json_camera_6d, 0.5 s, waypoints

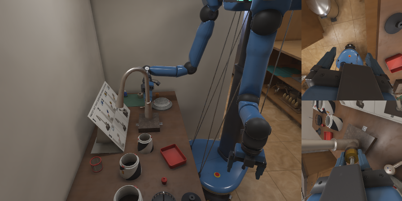R -18 -1 1244, 5 97 -24, -56 23 80, 39. L 373 286 724, 5 86 52, -93 -15 33, 94. Base. Camera 780, -4 -86 -51
{"right": {"position": [-0.018, -0.001, 1.244], "rotation": [-0.830, -0.094, -0.550, -0.556, 0.225, 0.800], "gripper": 0.039}, "left": {"position": [0.373, 0.286, 0.724], "rotation": [-0.356, 0.497, -0.792, -0.933, -0.147, 0.327], "gripper": 0.094}, "base": [0.000, 0.000, 0.000]}

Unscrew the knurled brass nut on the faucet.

{"right": {"position": [-0.019, -0.001, 1.244], "rotation": [-0.081, -0.233, -0.969, -0.996, 0.062, 0.068], "gripper": 0.029}, "left": {"position": [0.372, 0.286, 0.724], "rotation": [-0.356, 0.497, -0.791, -0.933, -0.147, 0.327], "gripper": 0.094}, "base": [0.000, 0.000, 0.000]}
